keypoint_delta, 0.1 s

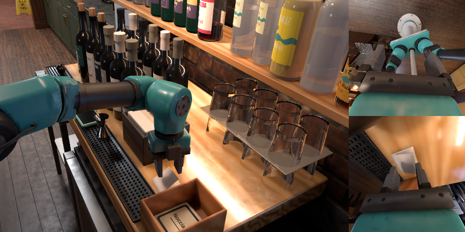R 4 520 595, 1 100 -5, 96 0 29, 40. L -521 261 647, 0 100 0, 47 0 -88, 94. Camera 577, 2 52 85, 100 -4 0

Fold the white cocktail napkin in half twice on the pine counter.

R502500499496500521501499484
